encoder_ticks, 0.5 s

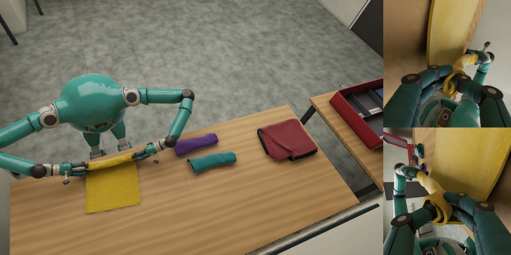R joints 66 96 -34 130 146 -33 109, 423 -102 856, 8 91 -41, 9 -41 -91, 0, tips 0 -11 143, 12 2 144, -12 5 145. L joints 86 97 -58 118 161 -49 109, 442 136 855, -7 -91 -40, 20 -41 89, 0, tips 0 10 143, 12 0 143, -12 -5 145. Torso joints 277. Base. Camera 1097 113 2130, -48 27 -83, 37 92 8
2794,3141,1656,3528,3709,1669,3284,0,0,-11,143,12,2,144,-12,5,145,3025,3151,1391,3386,3877,1493,3290,0,0,10,143,12,0,143,-12,-5,145,277,0,0,2048

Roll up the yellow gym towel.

2867,3148,1586,3528,3676,1670,3516,0,0,11,131,12,-13,135,-12,-14,135,3072,3144,1354,3378,3841,1488,3553,0,0,-11,131,12,14,135,-12,14,135,277,0,0,2048
